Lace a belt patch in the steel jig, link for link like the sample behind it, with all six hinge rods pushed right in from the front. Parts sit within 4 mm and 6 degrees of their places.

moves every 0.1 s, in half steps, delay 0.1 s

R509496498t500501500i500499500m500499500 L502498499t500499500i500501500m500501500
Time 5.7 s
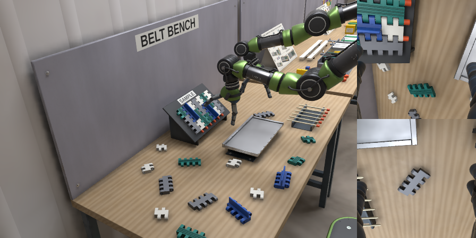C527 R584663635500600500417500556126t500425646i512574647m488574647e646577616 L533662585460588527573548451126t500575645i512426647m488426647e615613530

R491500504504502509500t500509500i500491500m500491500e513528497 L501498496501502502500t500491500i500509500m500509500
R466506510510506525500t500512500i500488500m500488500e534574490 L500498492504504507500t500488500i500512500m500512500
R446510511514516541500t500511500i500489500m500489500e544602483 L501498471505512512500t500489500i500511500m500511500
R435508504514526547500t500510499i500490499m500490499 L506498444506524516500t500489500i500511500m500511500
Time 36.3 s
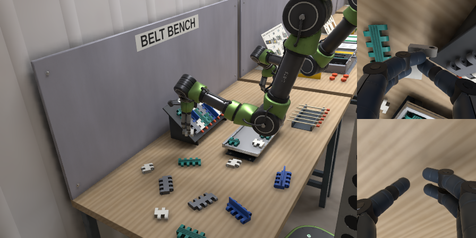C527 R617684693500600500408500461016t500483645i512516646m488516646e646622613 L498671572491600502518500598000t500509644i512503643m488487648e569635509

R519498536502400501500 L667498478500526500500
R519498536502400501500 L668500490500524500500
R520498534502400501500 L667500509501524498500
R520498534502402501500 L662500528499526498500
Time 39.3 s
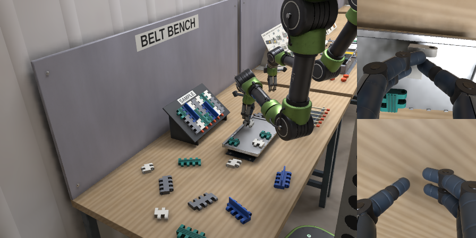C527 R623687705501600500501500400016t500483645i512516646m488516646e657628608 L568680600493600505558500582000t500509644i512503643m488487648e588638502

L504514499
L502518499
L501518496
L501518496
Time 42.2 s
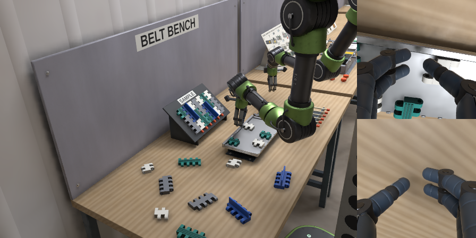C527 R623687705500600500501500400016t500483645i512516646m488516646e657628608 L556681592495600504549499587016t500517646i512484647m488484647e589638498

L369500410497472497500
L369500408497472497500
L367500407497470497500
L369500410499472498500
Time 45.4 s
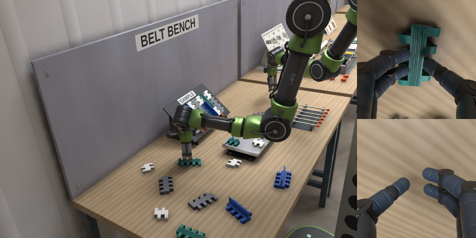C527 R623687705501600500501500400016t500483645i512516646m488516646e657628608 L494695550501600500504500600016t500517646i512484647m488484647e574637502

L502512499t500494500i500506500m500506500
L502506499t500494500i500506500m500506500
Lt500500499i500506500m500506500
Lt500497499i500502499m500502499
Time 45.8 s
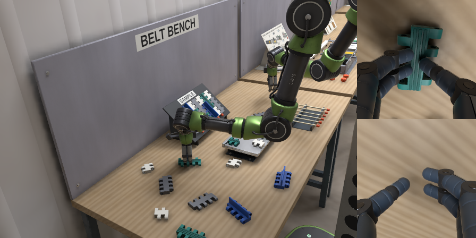C527 R623687705501600500501500400016t500483645i512516646m488516646e657628608 L494697549500600500504500600007t500512646i512488647m488488647e574637502

Lt500492496i500506497m500506497
Lt500485494i500510495m500510495
Lt500482492i500514494m500514494
Li500514494
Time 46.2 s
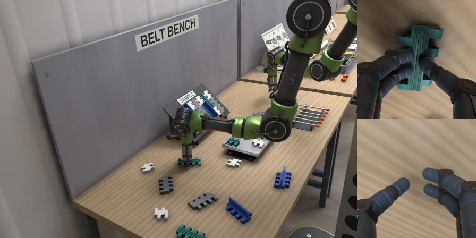C527 R623687705501600500501500400016t500483645i512516646m488516646e657628608 L494697550500600500504500600006t500512646i512489647m488489647e574637502

hold
L502498499
L506486502500502500500
L522460512500504500500
R501498498 L541432525502508501500
L575412545502514501500
L606408563500520500500
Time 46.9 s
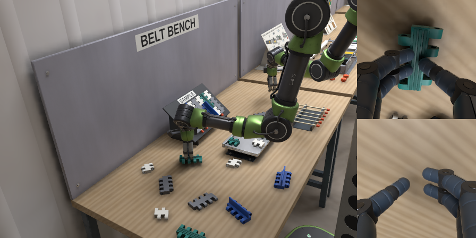C527 R623687705501600500501500400016t500483645i512516646m488516646e657628608 L495694551500600500505500600006t500511646i512489647m488489647e576637502

L627422577500524500500
L637444584501526498500
L641468587501526498500
L642484589501528498500
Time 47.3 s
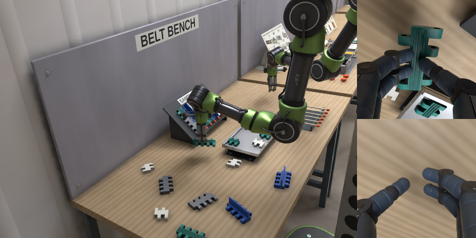C527 R623687705501600500501500400016t500483645i512516646m488516646e657628608 L514679563499600500518500598006t500511646i512489647m488489647e584638500

L642496589501528498500
L642498589501528498500
L643500587501528498500
L642498589502528499500
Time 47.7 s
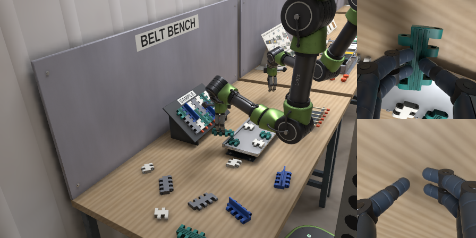C527 R623687705501600500501500400016t500483645i512516646m488516646e657628608 L537677578500600499533501594006t500511646i512489647m488489647e588638498

L642500589502526499500
L642500589502526499500
L637500585502526499500
L626500579501524498500
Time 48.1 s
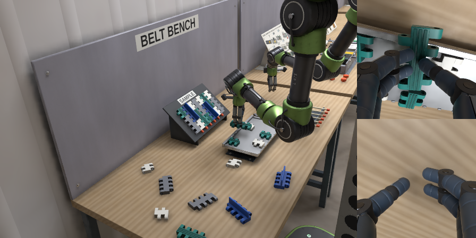C527 R623687705501600500501500400016t500483645i512516646m488516646e657628608 L559677592500600500547501588006t500511646i512489647m488489647e588638500

L600500561501520498500
L571504544501514498500
L541512523
L520516509
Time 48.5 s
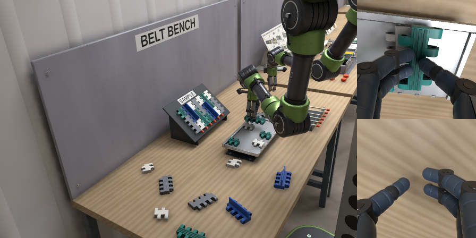C527 R623687705501600500501500400016t500483645i512516646m488516646e657628608 L577677604500600499557501582006t500511646i512489647m488489647e587638507

L506514502
L501508498502500499500
hold
L501500498
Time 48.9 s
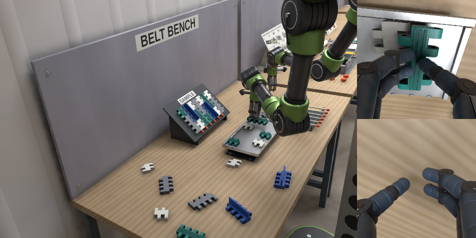C527 R623687705501600500501500400016t500483645i512516646m488516646e657628608 L579680605500600500558500582006t500511646i512489647m488489647e588638507

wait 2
L499500498
hold
L499506498
L499512498
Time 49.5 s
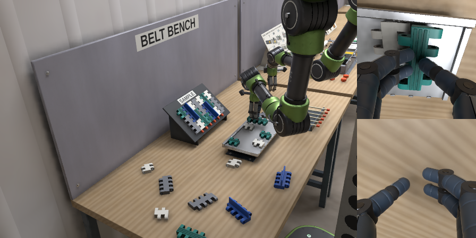C527 R623687705501600500501500400016t500483645i512516646m488516646e657628608 L579680605501600500558499582006t500511646i512489647m488489647e588638507

L499518496
L499518496
L501516496
L501514498
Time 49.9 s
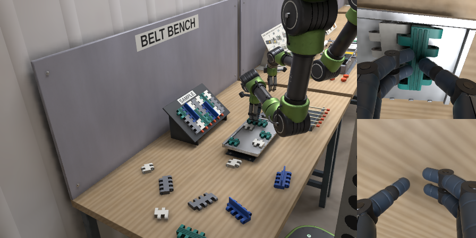C527 R623687705501600500501500400016t500483645i512516646m488516646e657628608 L579683605501600500558499582006t500511646i512489647m488489647e588638507

L501512498
L501510498t500483492i500514494m500514494
Lt500487494i500510495m500510495
Lt500496498i500504498m500504498
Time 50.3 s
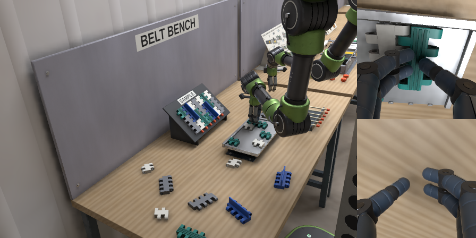C527 R623687705501600500501500400016t500483645i512516646m488516646e657628608 L579685605501600500558499582006t500511646i512489647m488489647e588638506

Lt500502500i500499499m500499499
L499500498t500503500i500498499m500498499
Lt500503500
hold
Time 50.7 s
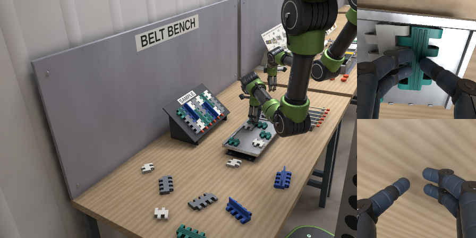C527 R623687705501600500501500400016t500483645i512516646m488516646e657628608 L579685605501600500558499582008t500513645i512488646m488488646e588638506

Lt500502500
Lt500501500
Lt500499500
Lt500499500
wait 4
L501498496
hold
hold
L499500496
hold
hold
hold
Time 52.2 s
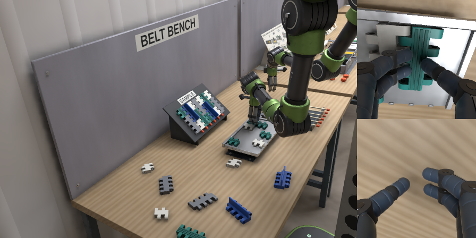C527 R623687705501600500501500400016t500483645i512516646m488516646e657628608 L579685605501600500558499582011t500514645i512487646m488487646e588638506

L501490498
L499480496500502500500
L490462489500510500500
L477454477500524500500t500503500i500497500m500497500
L455458459500546500500
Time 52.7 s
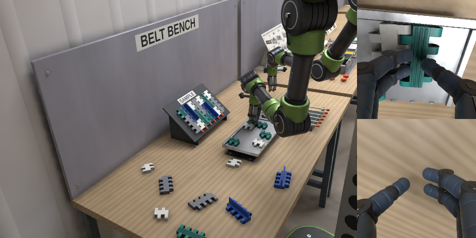C527 R623687705501600500501500400016t500483645i512516646m488516646e657628608 L579683604501600500559499581011t500514645i512487646m488487646e588638506

L436474444500566500500
L421486430501582502500
L413494423505588503500
L408498418515582512500
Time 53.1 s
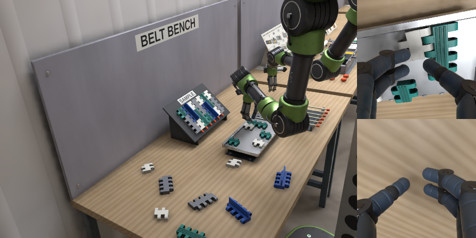C527 R623687705500600500501500400016t500483645i512516646m488516646e657628608 L570678597500600500581500559016t500517645i512484646m488484646e586638507

L406498417527572522500
L408500416536566534500
L411502415539564548500
L413502415532572560500
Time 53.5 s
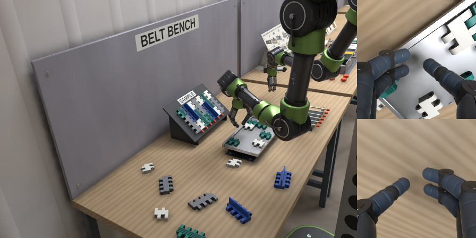C527 R623687705501600500501500400016t500483645i512516646m488516646e657628608 L554677584493599515598504520016t500517645i512484646m488484646e587638501

L414502418519582571500
L416500424503592575500
L421500430487598575500
L427500433472602569500
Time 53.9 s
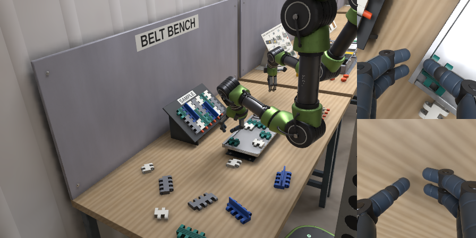C527 R623687705500600500501500400016t500483645i512516646m488516646e657628608 L540678572471588537590538481017t500517645i512484646m488484646e595638490

L430500436459602564500
L430500434447602554500
L428498434437602543500
L423498430428600529500
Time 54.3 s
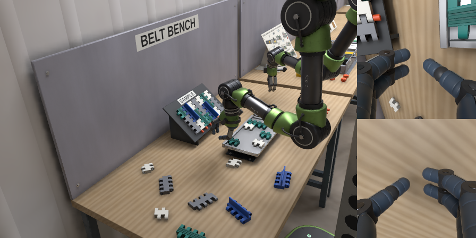C527 R623687705501600500501500400016t500483645i512516646m488516646e657628608 L528678562463583542547556431017t500517645i512484646m488484646e598638488

L418498427424596515500
L411498423426586497500
L407496420430576482500
L404496417440568470500
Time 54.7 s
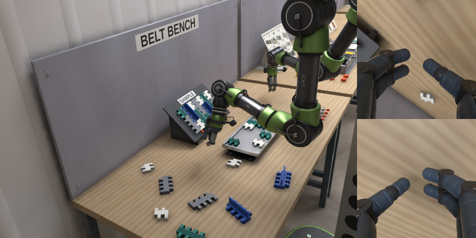C527 R623687705501600500501500400016t500483645i512516646m488516646e657628608 L515678550472593526495525403017t500517645i512484646m488484646e592638494

L404496415451564465500
L405496413466570472500
L405496413478578482500
L405498413487588493500
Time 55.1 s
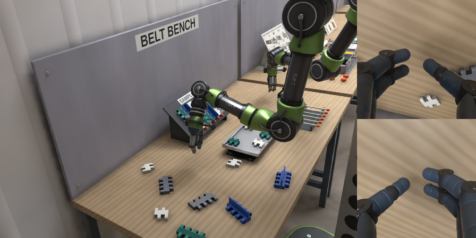C527 R623687705501600500501500400016t500483645i512516646m488516646e657628608 L500678537496600505460502408017t500517645i512484646m488484646e580638503

L406502415494596498500
L406514415497600503500
L406532417499598504500
L411554423500590506500
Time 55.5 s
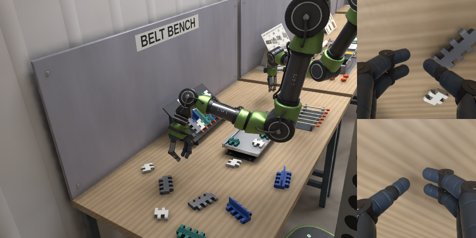C527 R623687705501600500501500400016t500483645i512516646m488516646e657628608 L486678524502600501420502440017t500517645i512484646m488484646e577637501

L421568432500580506500
L443562450500558506500
L463544468501538504500
L482524483
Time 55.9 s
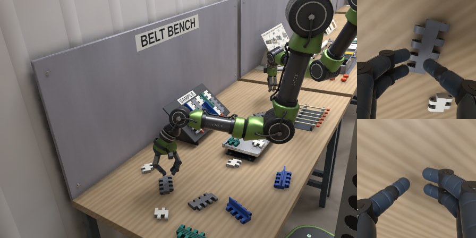C527 R623687705501600500501500400016t500483645i512516646m488516646e657628608 L473688513501600500402501481017t500517645i512484646m488484646e574637499

hold
hold
L500500500499502502500
hold
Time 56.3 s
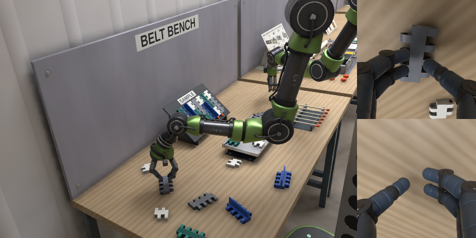C527 R623687705501600500501500400016t500483645i512516646m488516646e657628608 L470691510500600500401500489017t500517645i512484646m488484646e573637499

hold
hold
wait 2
L504498501
hold
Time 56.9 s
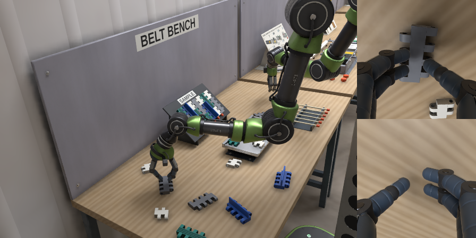C527 R623687705501600500501500400016t500483645i512516646m488516646e657628608 L470691511500600500400500490017t500517645i512484646m488484646e573637499

hold
hold
hold
L500506500
L500512500
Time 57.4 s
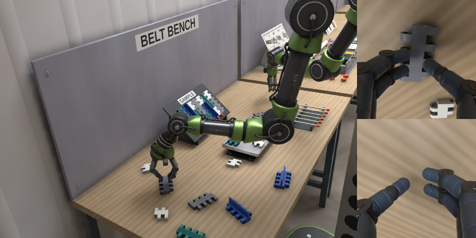C527 R623687705501600500501500400016t500483645i512516646m488516646e657628608 L471691511500600500400500490017t500517645i512484646m488484646e574637499

L499520502
L499524502
L500524500
L502524499t500496500i500503500m500504500
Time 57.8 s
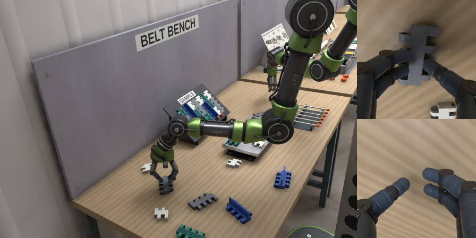C527 R623687705501600500501500400016t500483645i512516646m488516646e657628608 L470694511500600500400500490017t500517645i512484646m488484646e573637499

L502518499t500495500i500504500
L502512499t500495500i500504500m500504500
Lt500495500i500504500m500505500
Lt500495500i500505500
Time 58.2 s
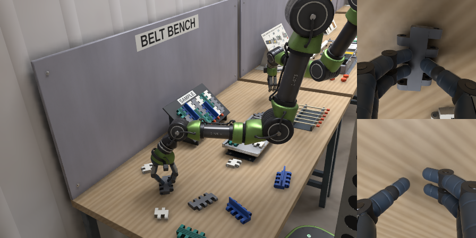C527 R623687705501600500501500400016t500483645i512516646m488516646e657628608 L470697511500600500400500490010t500513646i512486646m488486647e573637499

Lt500494500m500505500
L501506498t500499500i500501500m500506500
Lt500496498i500503499m500503499
Lt500490495i500508497m500508496
Lt500484492i500512495m500512494
Lt500483491i500513494m500514494
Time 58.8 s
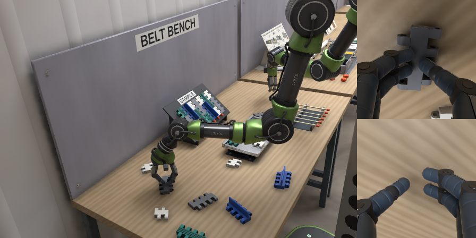C527 R623687705501600500501500400016t500483645i512516646m488516646e657628608 L470697511500600500400500490006t500511646i512488647m488488647e573637499

L502498499
L504488501500496500500m500514494
L513462507500486500500
L525434517500472500500
L545412533500450500500
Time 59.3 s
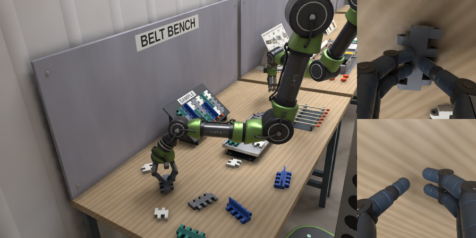C527 R623687705501600500501500400016t500483645i512516646m488516646e657628608 L471694512500600500401500486006t500511645i512488647m488488647e574637499

L563402545500430500500
L575400555500414500500
L579406560500406500500
L581428563500402500500
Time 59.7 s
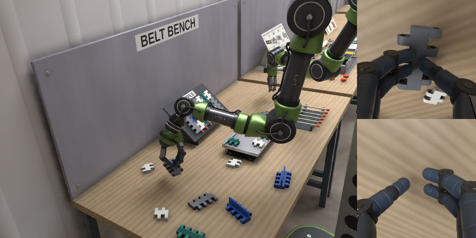C527 R623687705501600500501500400016t500483645i512516646m488516646e657628608 L479681518500600500410500456006t500511645i512488647m488488647e577637500

L582454565502404501500
L582476565506410508500
L584488565512418518500
L587496564522430528500
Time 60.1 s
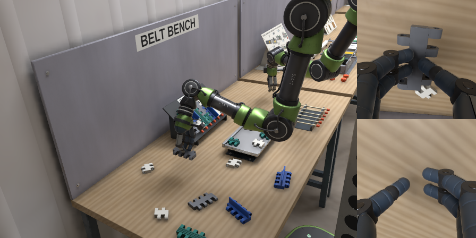C527 R623687705501600500501500400016t500483645i512516646m488516646e657628608 L494671530496600502449500414006t500511645i512488647m488488647e577637503

L587498562534440538500
L587500562548442539500
L586500560559436534500
L584502559569426520500
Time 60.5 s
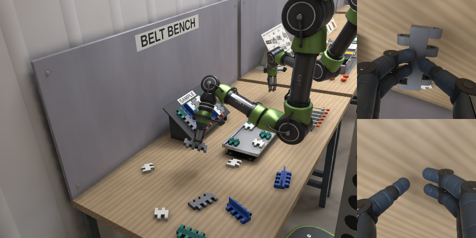C527 R623687705501600500501500400016t500483645i512516646m488516646e657628608 L507671541473595515482511402006t500510645i512488647m488488647e588638498

L578502556577416506500
L573502552580408488500
L570502549579404475500
L566500546572402461500
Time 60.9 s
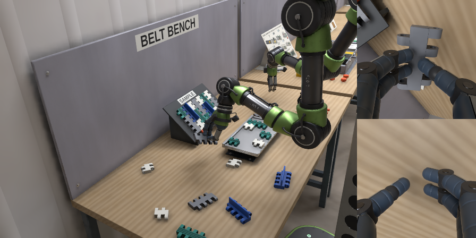C527 R623687705501600500501500400016t500483645i512516646m488516646e657628608 L519671551456583536525549416005t500510645i512488647m488488647e598638488

L563500543565400449500
L563498543557400439500
L563498545547402432500
L567498551534404424500
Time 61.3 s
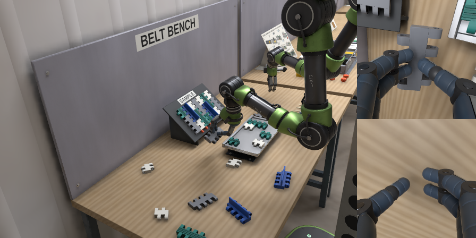C527 R623687705501600500501500400016t500483645i512516646m488516646e657628608 L529671559456580540574558465005t500510645i512488647m488488647e602637485

L573496554521408419500
L577496560504414420500
L581496563489424425500
L582496567472436435500
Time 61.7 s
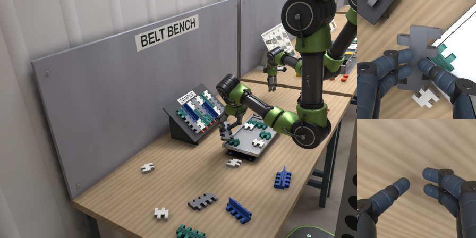C527 R623687705501600500501500400016t500483645i512516646m488516646e657628608 L540671567474592530596522516005t500510645i512488647m488488647e598638488

L584496567463442445500
L584496567463440459500
L584498567470434472500
L581502563484426483500
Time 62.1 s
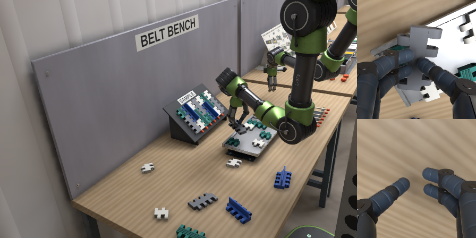C527 R623687705501600500501500400016t500483645i512516646m488516646e657628608 L552671576494599508590502543005t500510645i512488647m488488647e589638497

L576508557494426492500
L559526542499438496500
L542544530502454499500
L521548516
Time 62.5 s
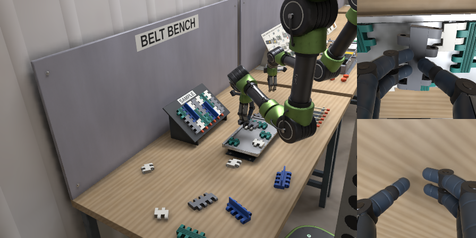C527 R623687705501600500501500400016t500483645i512516646m488516646e657628608 L565674586500600498565501576005t500510645i512488647m488488647e589638498

L509540506
L501524502502496501500
L502510501502498501500
L501502498
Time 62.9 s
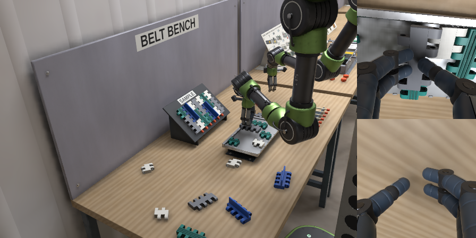C527 R623687705501600500501500400016t500483645i512516646m488516646e657628608 L567680588500600499558501581006t500510645i512488647m488488647e590638496

hold
hold
hold
hold
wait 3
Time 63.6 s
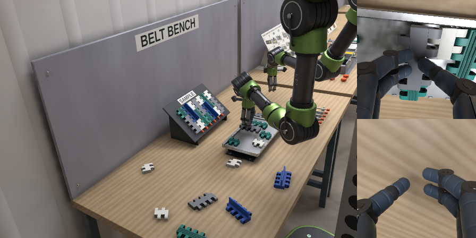C527 R623687705501600500501500400016t500483645i512516646m488516646e657628608 L567680588500600500558500582006t500510645i512487647m488488647e590638495

L501500498
L501502498
L501508498
L501514498
L501518498
L501518498
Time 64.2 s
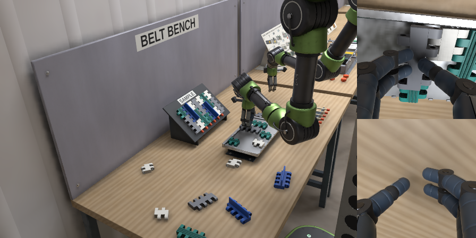C527 R623687705501600500501500400016t500483645i512516646m488516646e657628608 L567682588500600500558500582006t500510645i512487647m488488647e591638495

L501516498
L501514498
L501512498
L501510498m500514494
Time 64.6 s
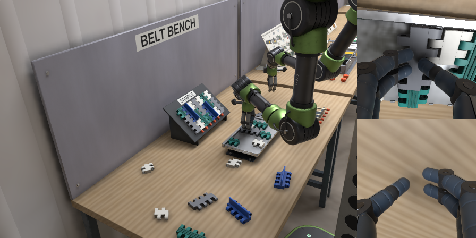C527 R623687705501600500501500400016t500483645i512516646m488516646e657628608 L567684588500600500558500582006t500510645i512487647m488488647e591638495

Lt500488495i500510496m500511496
L501504496t500497498i500504498m500504498
Lt500503500i500500499m500500499
Lt500504501i500499500m500499500
